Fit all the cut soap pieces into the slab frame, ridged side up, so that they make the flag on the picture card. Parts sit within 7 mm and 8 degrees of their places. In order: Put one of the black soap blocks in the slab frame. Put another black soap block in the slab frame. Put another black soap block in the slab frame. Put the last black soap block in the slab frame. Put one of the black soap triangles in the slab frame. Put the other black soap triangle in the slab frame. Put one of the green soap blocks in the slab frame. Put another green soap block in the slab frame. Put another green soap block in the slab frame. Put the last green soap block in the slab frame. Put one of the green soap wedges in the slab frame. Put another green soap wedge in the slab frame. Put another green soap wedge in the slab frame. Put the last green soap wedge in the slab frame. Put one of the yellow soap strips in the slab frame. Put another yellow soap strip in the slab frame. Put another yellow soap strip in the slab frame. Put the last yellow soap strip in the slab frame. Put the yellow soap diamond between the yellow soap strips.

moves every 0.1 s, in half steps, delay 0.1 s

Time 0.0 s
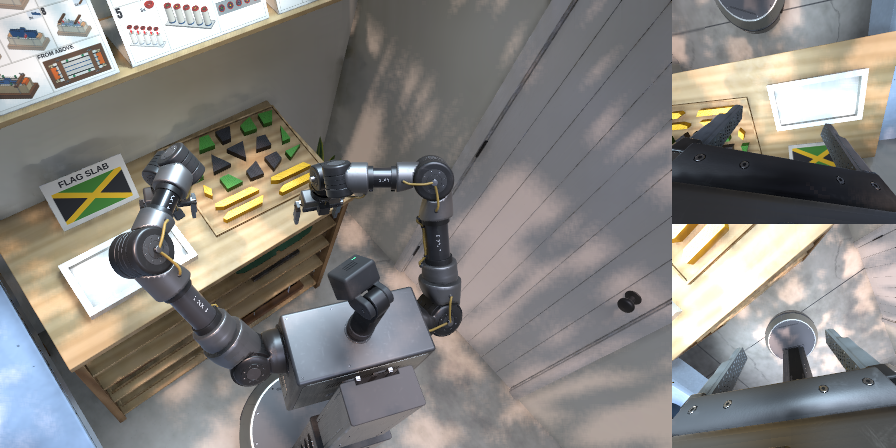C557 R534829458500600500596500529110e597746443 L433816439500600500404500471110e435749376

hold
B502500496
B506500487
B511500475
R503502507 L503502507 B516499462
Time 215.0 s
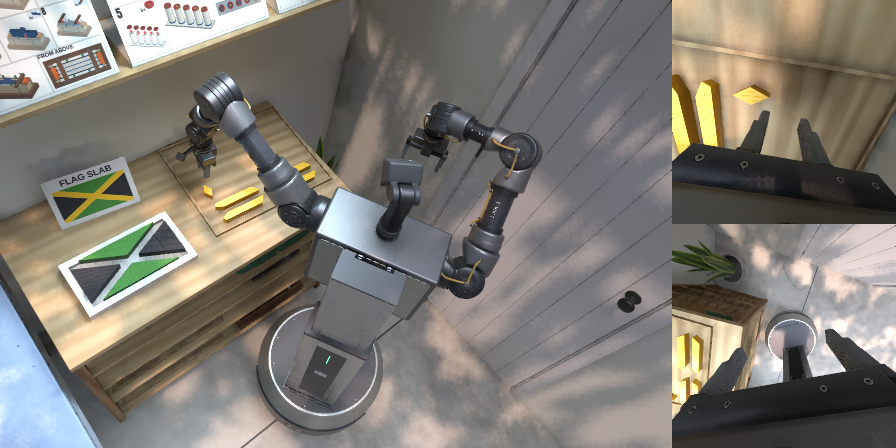C557 R623829522500600500593500464110e663746472 L446877530499600499446500584040e462753500

L598500558502498498500e495518517
L601500551502496498500e499518522
L605500543500496500500e504518529
L610500536500496500500
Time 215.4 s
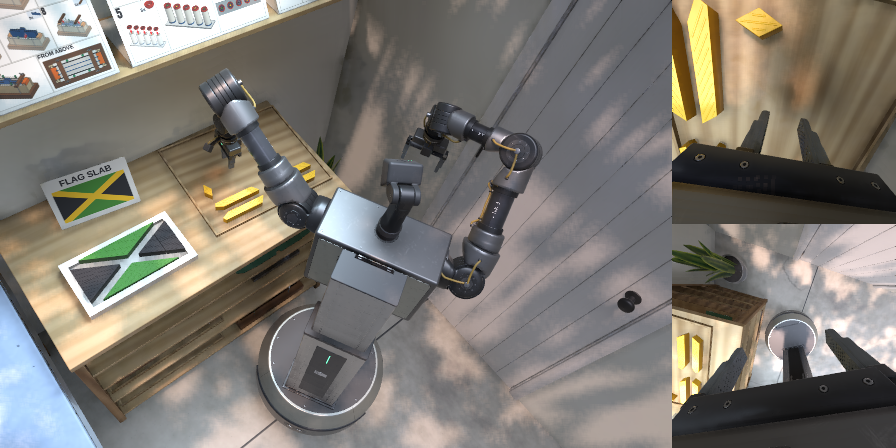C557 R623829522500600500593500464110e663746472 L464877541500600500445500583040e462755503

L613498530e516518539
L616498520500498500500e523514544
L616500512500496498500e525518546
L615504502e529520549
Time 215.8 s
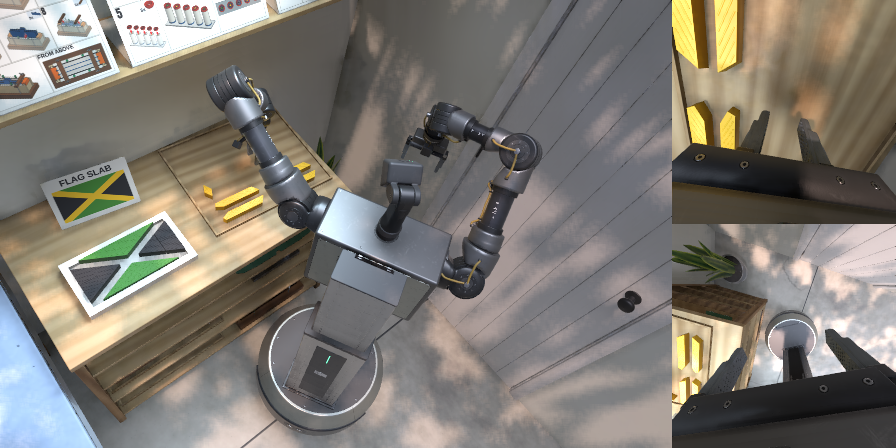C557 R623829522500600500593500464110e663746472 L486877547499600500443500582040e466759511

L612508494500498498500e535522550
L597512489500498500500e533526548
L581512487500498500500e532524543
L559512487e521522532
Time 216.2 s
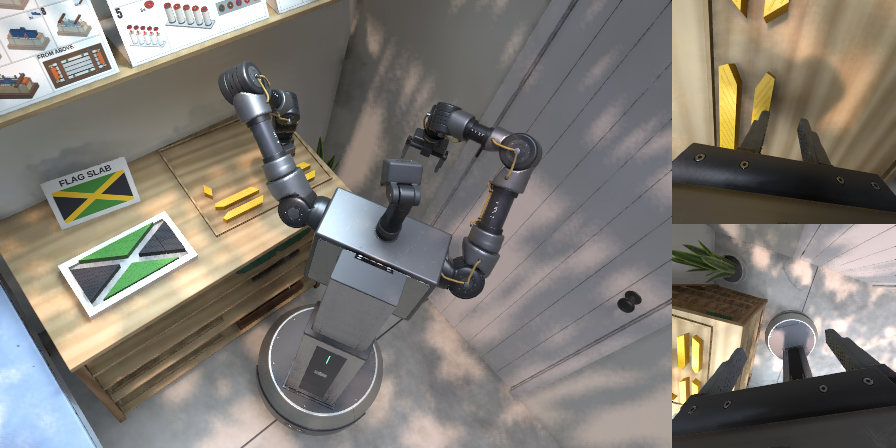C557 R623829522500600500593500464110e663746472 L509879546499600500441500581040e474763522

L543510487500498498500e512520524
L522506491
hold
hold
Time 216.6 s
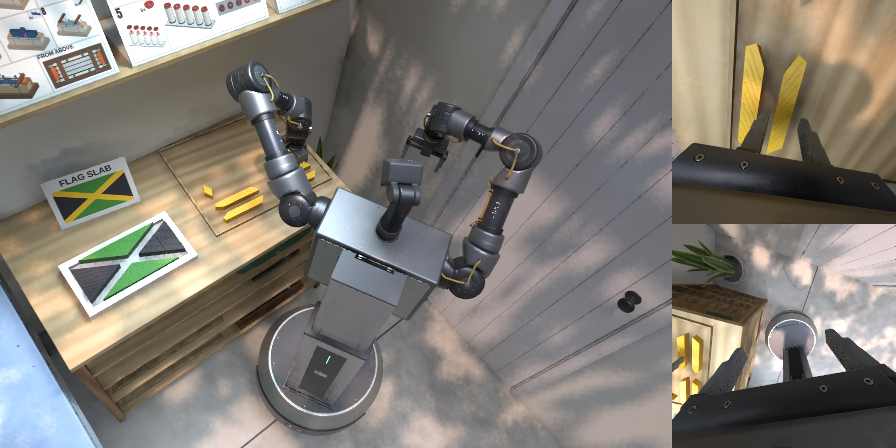C557 R623829522500600500593500464110e663746472 L518881544500600500440500580040e477767527

hold
L502508500
L502516502
L500526502
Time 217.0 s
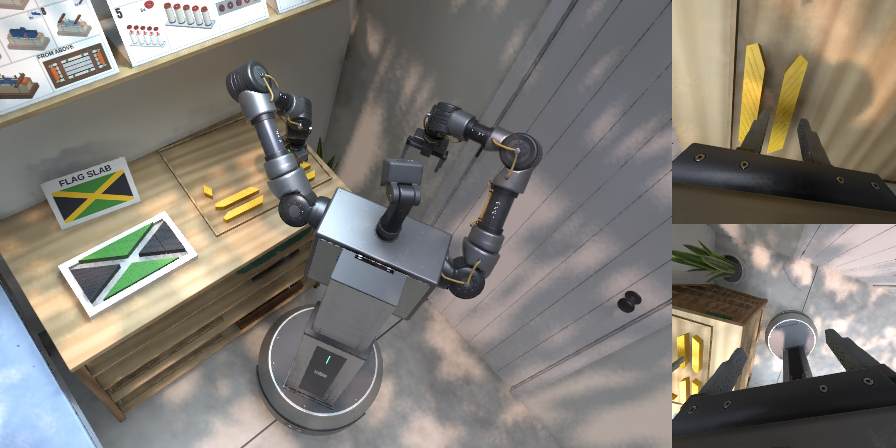C557 R623829522500600500593500464110e663746472 L518882544500600500440500580040e478768528

L500528502
L500524500
L500516500
L500510498
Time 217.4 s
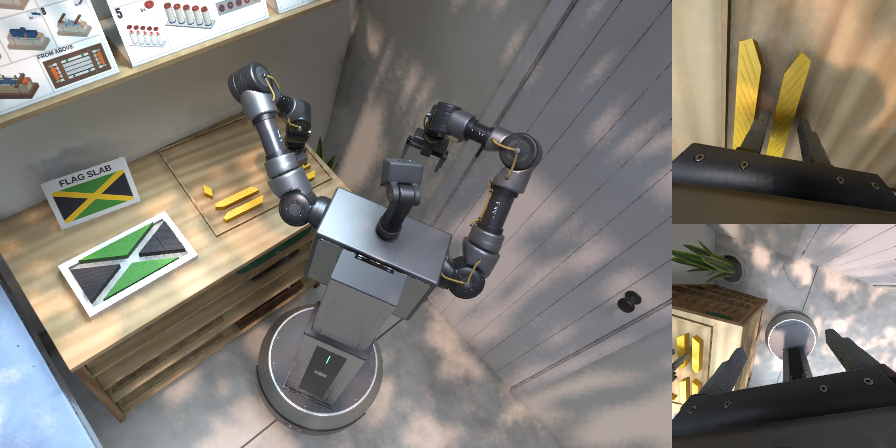C557 R623829522500600500593500464110e663746472 L518886544500600500440500580040e479771530

hold
hold
L500500500
L500500500500500500495
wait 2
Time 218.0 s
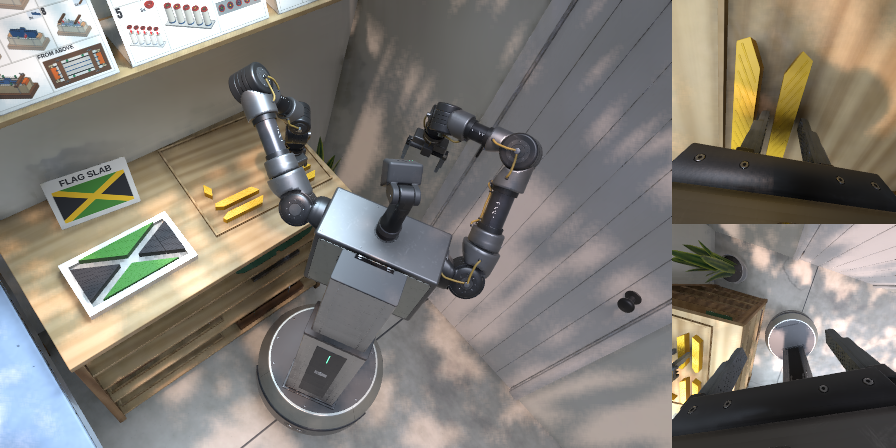C557 R623829522500600500593500464110e663746472 L518888544500600500440500580040e479772531

hold
L500500500500500500495
hold
L500500500500500500495
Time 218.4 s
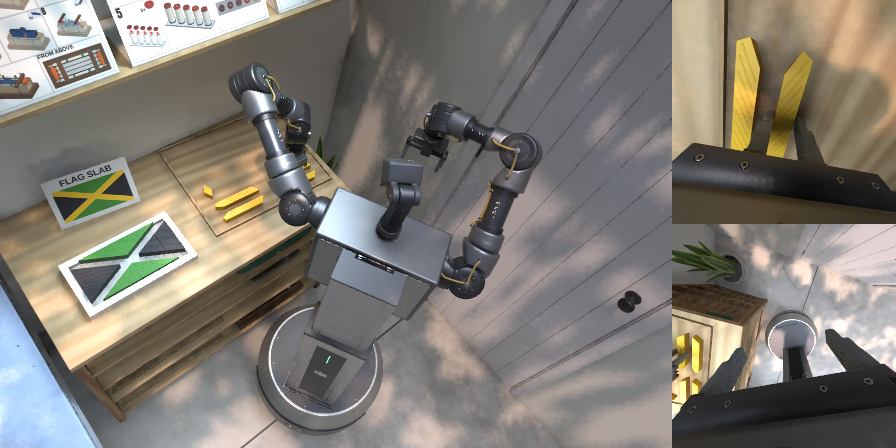C557 R623829522500600500593500464110e663746472 L518888544500600500440500580030e479772531

hold
L500500500500500500495
hold
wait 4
L500488500
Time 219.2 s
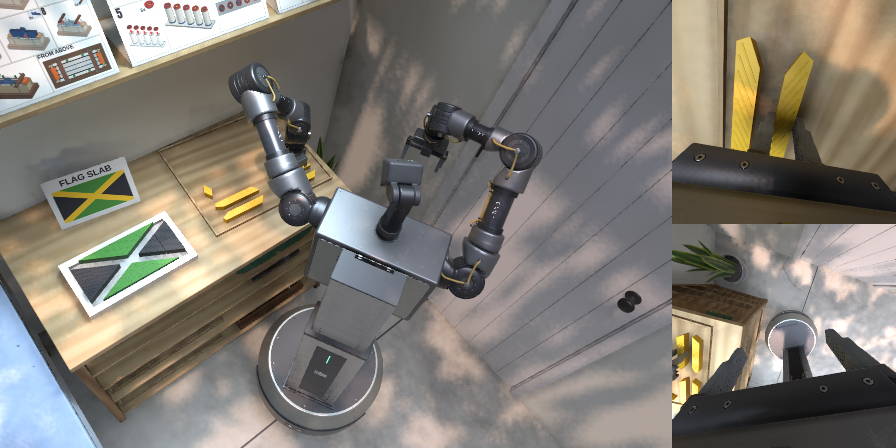C557 R623829522500600500593500464110e663746472 L518888544500600500440500580026e479772531

L500474500
L500456498
L500446498500502500500
L491446503500506500500
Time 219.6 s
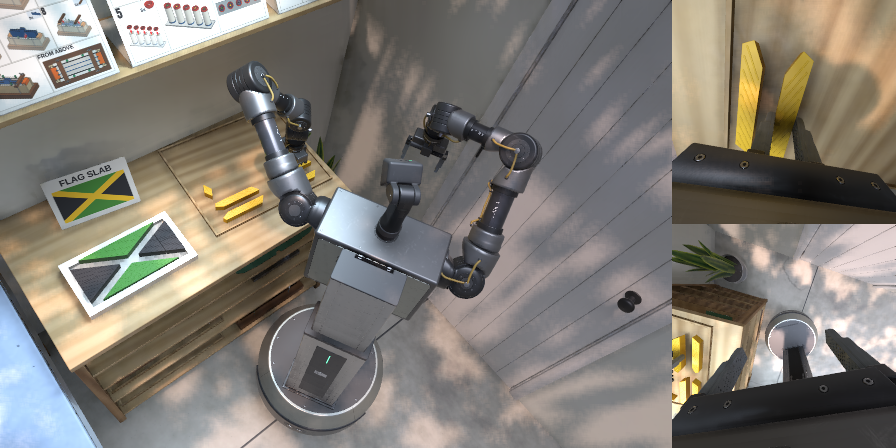C557 R622829522500600500593500464110e663746472 L518882544500600500440500580026e478768528

L479454507500510500500
L462472508500516500500
L450488510500524500500
L436498510500530502500
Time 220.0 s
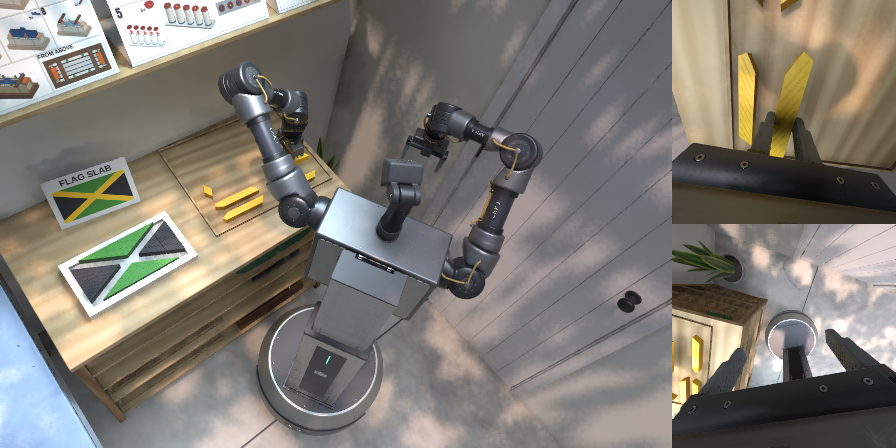C557 R623829522500600500593500464110e663746472 L511874546500600500450500587026e470764520

L425498510500536502500
L420500506500538500500
L419500501500540500500
L417500497502538502500
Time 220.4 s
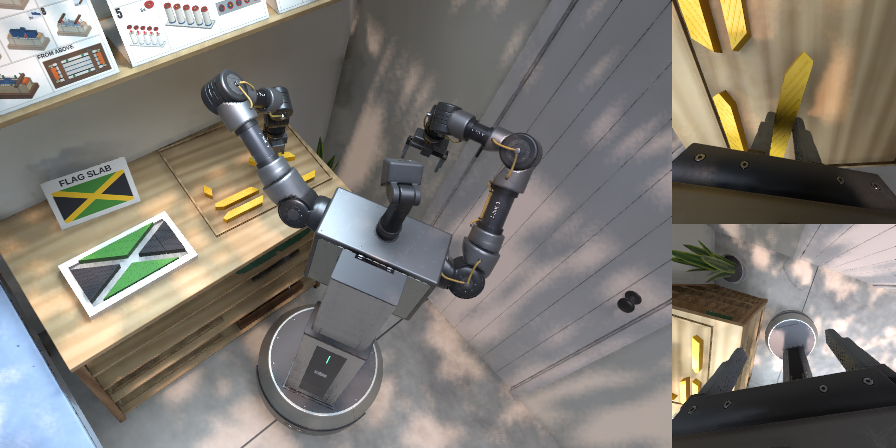C557 R623829522500600500593500464110e663746472 L498874547501600500471501596026e462767514

L416498493502538502500
L419500489500538500500
L419500485500540502500
L420500479500540502500
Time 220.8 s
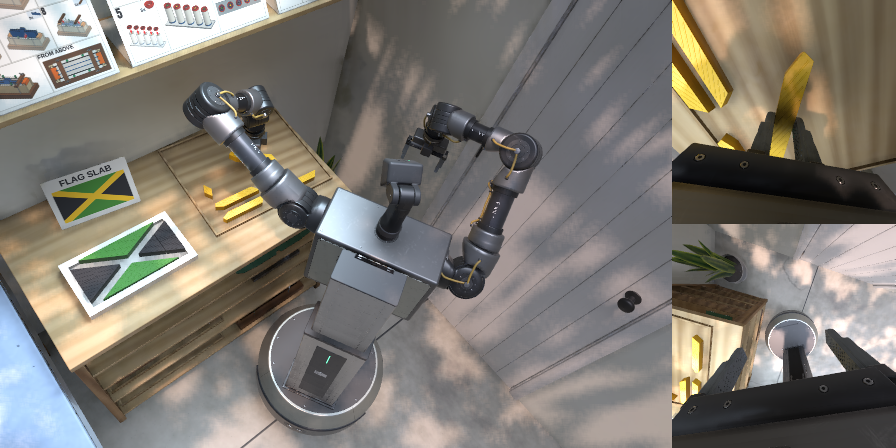C557 R623829522500600500593500464110e663746472 L481874546501600500498500600026e451771504

L419498477500538502500
L421498473500538500500
L423498472500538500500
L424498466500540502500
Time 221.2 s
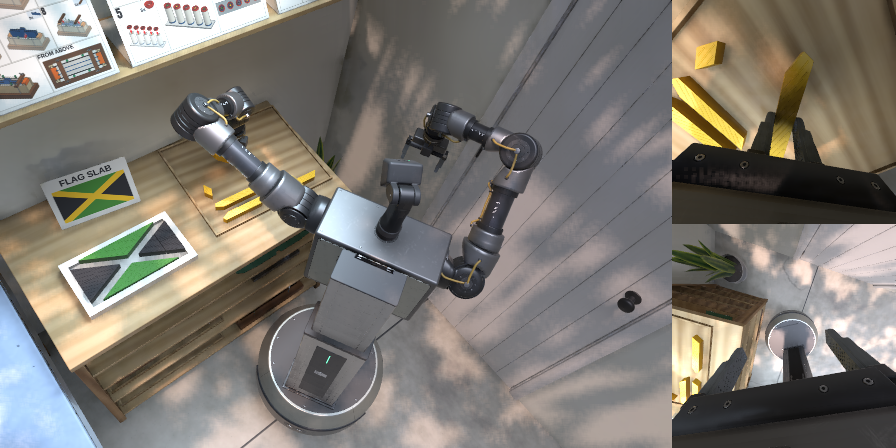C557 R622829522500600500593500464110e663746472 L464874541501600500525500597026e444772493

L425498462500538502500
L427498460500538502500
L430500458502538500500
L433500453500540500500
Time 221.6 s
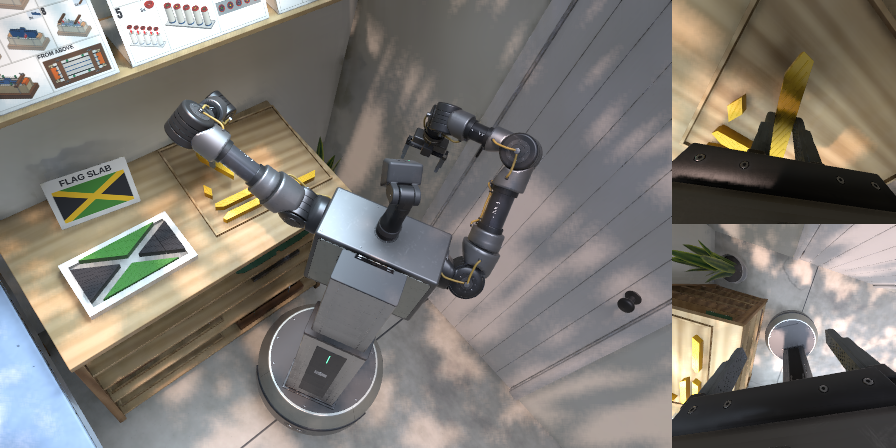C557 R623829522500600500593500464110e663746472 L449874534500600500550500586026e442769484

L433498449500540500500
L435496447500540502500
L440496444500538502500
L443498440500538500500
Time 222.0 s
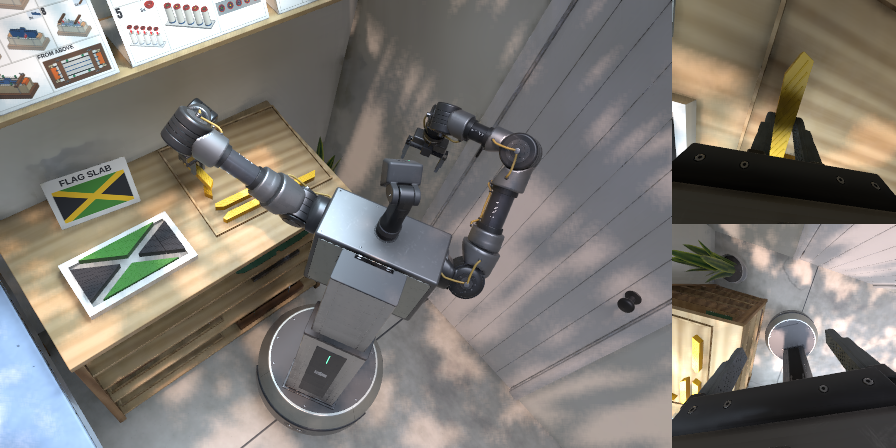C557 R622829522500600500593500464110e663746472 L434874522500600500575500567026e442765473

L445498439500538500500
L447500437500538500500
L450498435500540500500
L452496432500538500500
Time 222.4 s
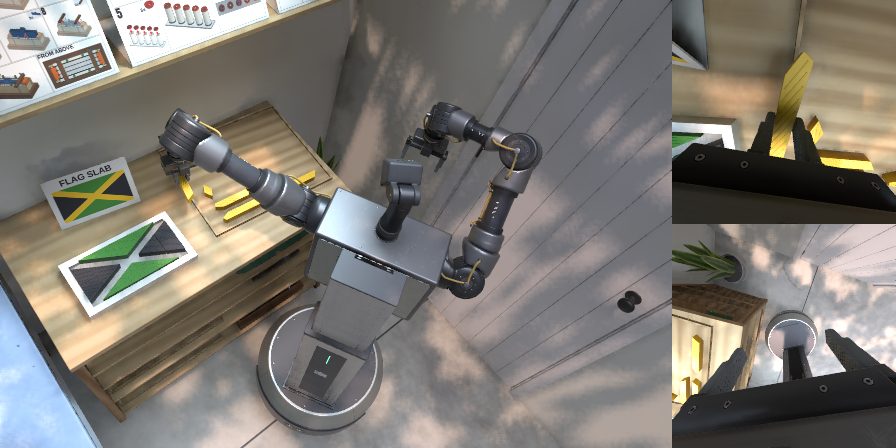C557 R622829522500600500593500464110e663746472 L423874509500600500590500544026e443762466

L457496428500538502500
L461496427500538502500
L463496427500538500500
L465498426500538500500
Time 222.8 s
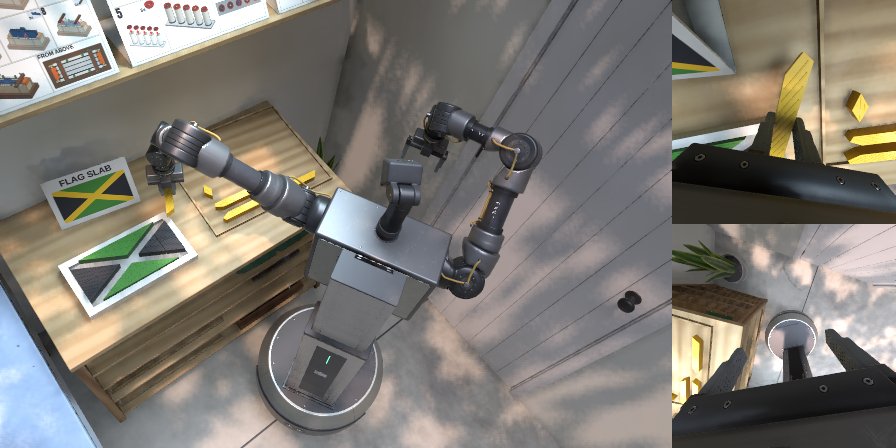C557 R622829522500600500593500464110e663746472 L415874496500600500598500521026e444760460

L468500424500538500500
L472498423500538500500
L474498421500540500500
L476502419500540502500
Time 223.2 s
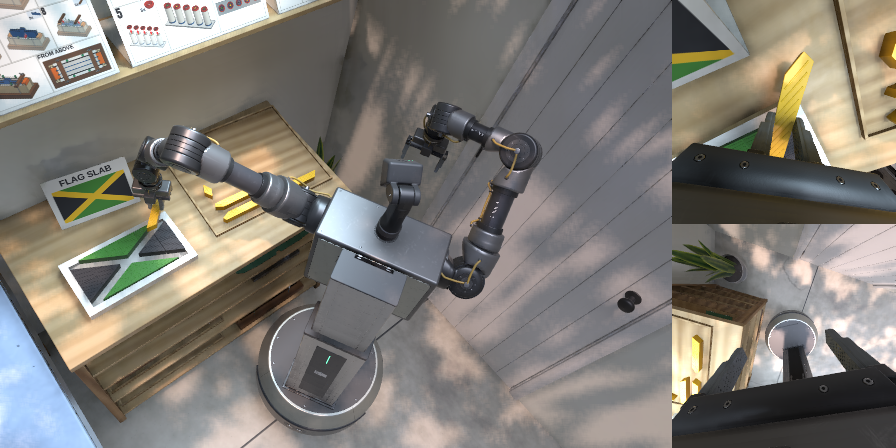C557 R622829522500600500593500464110e663746472 L408874479500600501600500491026e445758452

L478506420498538500500
L483510428498534500500
L487512439500528500500
L493512454500520500500
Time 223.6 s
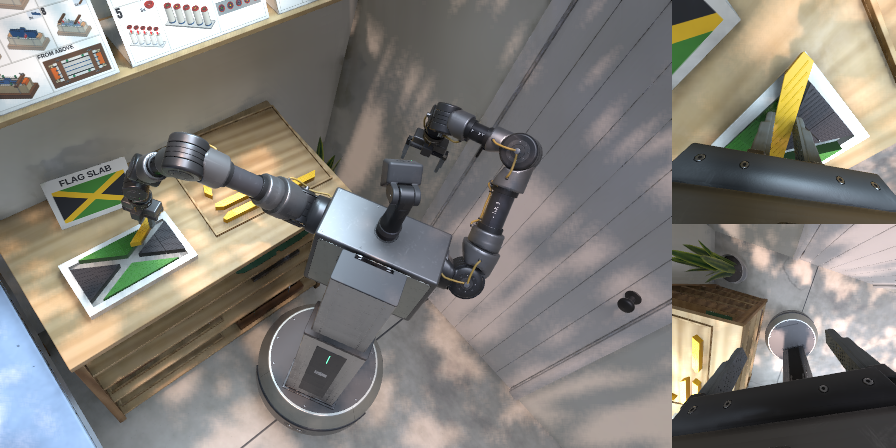C557 R622829522500600500593500464110e663746472 L404876464500600500594500467026e446758447

L497508469500514500500
L498504486500508500500
L501502494
hold
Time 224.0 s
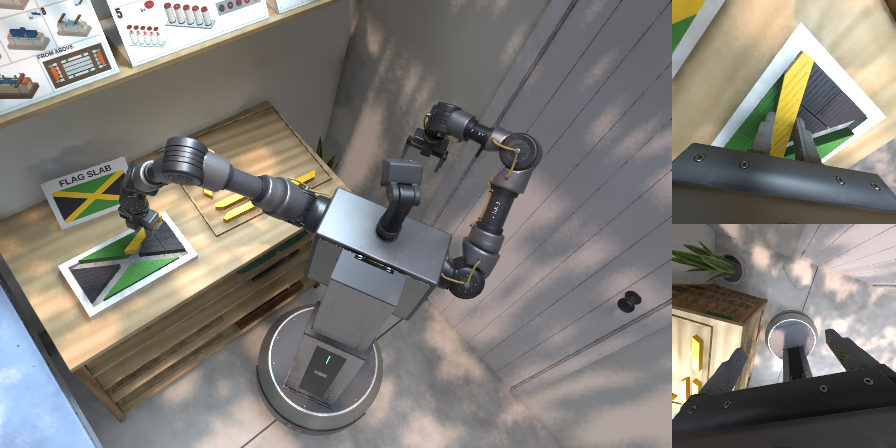C557 R623829522500600500593500464110e663746472 L403877460500600500592500461026e445759446

hold
L500498500
hold
L502500500500502500500
L504502501
L502504500
L500506500
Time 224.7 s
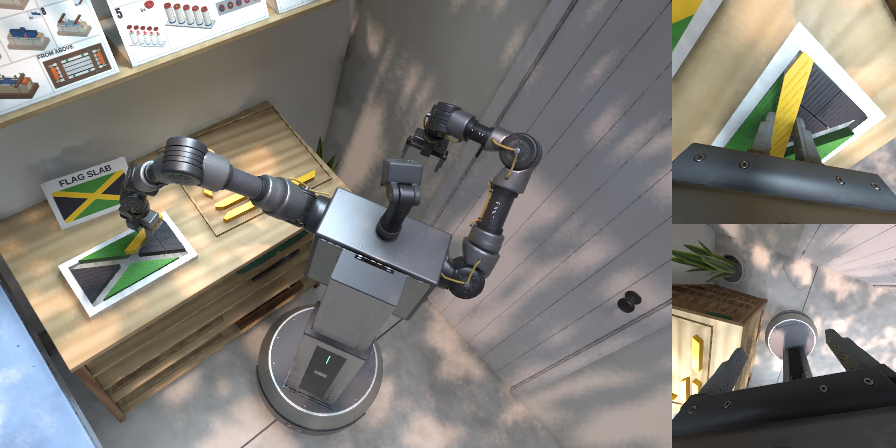C557 R622829522500600500593500464110e663746472 L404878460500600500592500460026e445759446

L500508500
L500510500
L500512500
L500512498
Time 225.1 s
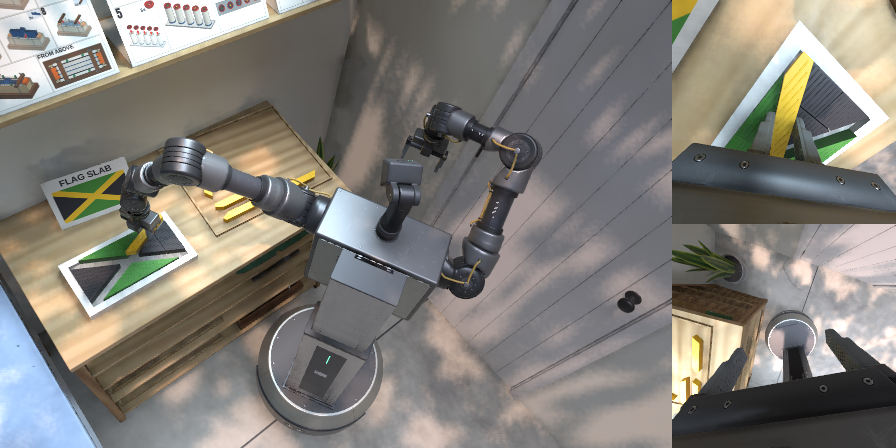C557 R622829522500600500593500464110e663746472 L404880460500600500592500460026e444760446

L500510500
L502510500
L502508502
L502506502
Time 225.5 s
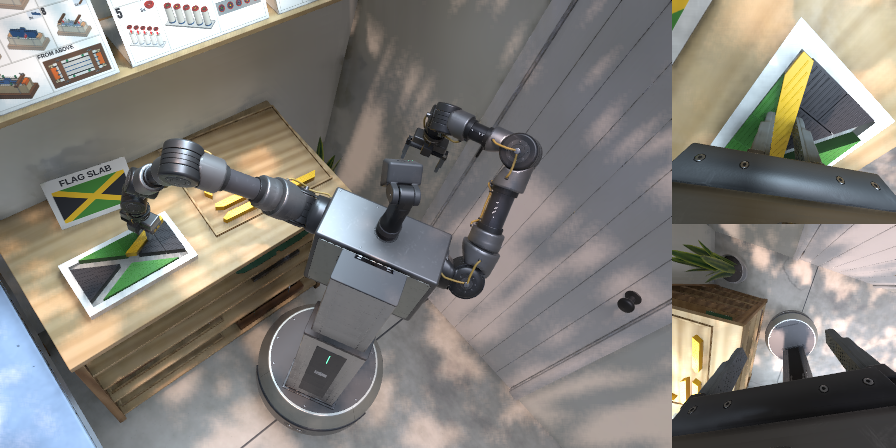C557 R622829522500600500593500464110e663746472 L404882460500600500592500460026e443762446

L501504504
L503502505
L503498505
hold
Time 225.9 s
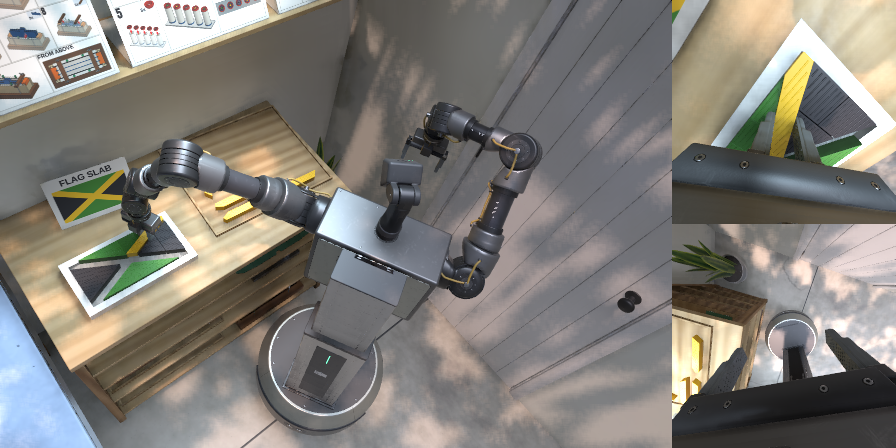C557 R622829522500600500593500464110e663746472 L404883461500600500592500460026e442763447

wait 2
L500500502
L500502502500500500515
L500502500500500500508
hold
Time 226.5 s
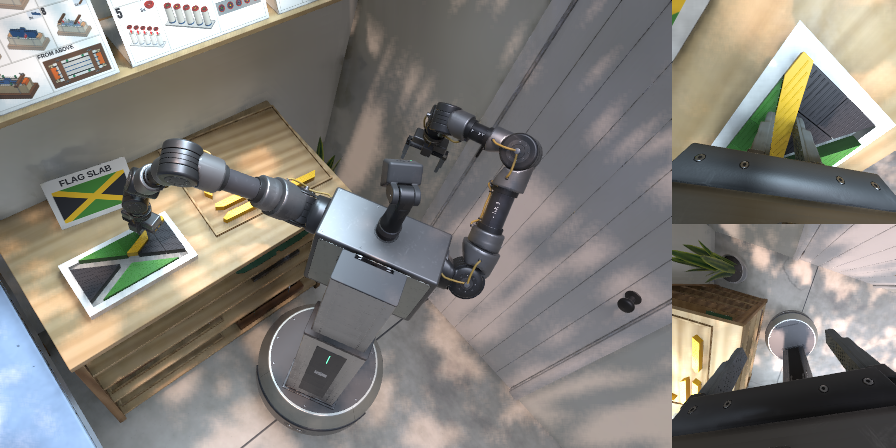C557 R623829522500600500593500464110e663746472 L404883461501600500592499460026e442763447

hold
L502498500
L502490500
L500482500
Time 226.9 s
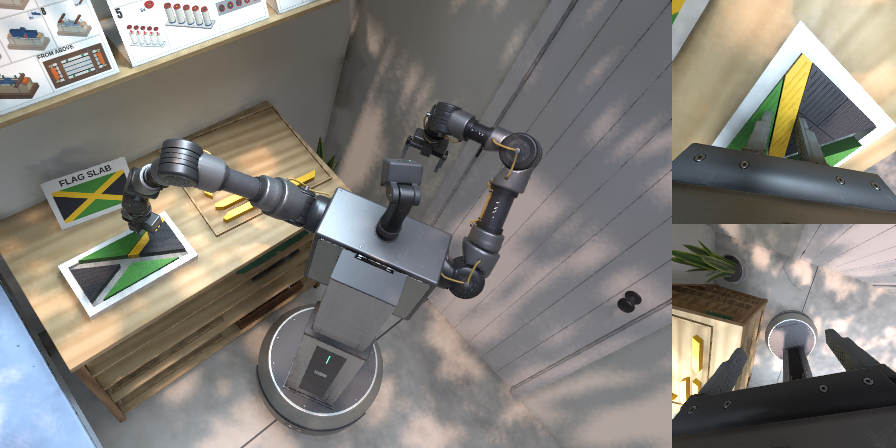C557 R622829522500600500593500464110e663746472 L404883462501600500592499460034e442763447

L500472500
L500468498
L502478498
L500492500
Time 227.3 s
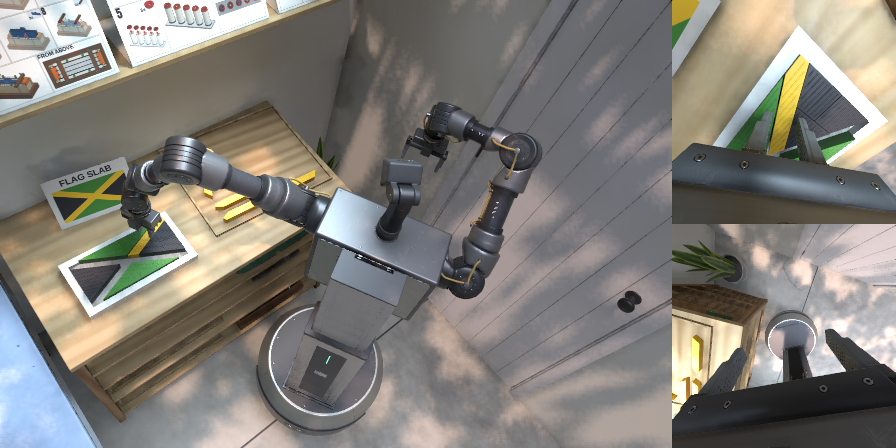C557 R622829522500600500593500464110e663746472 L404878462500600500592500460034e445760447

hold
hold
hold
L504498513
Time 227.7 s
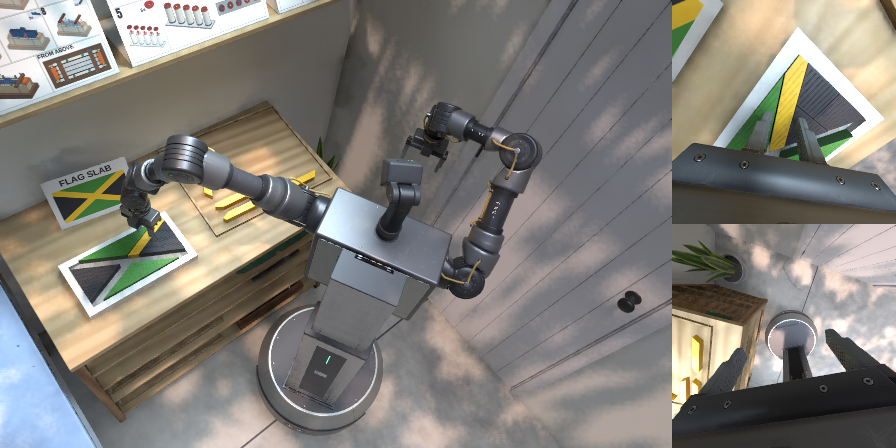C557 R622829522500600500593500464110e663746472 L404878462501600500592499460034e445759447

L505496531500502500500
L508498552500506500500
L511500569500506500505
L519502586500508500500
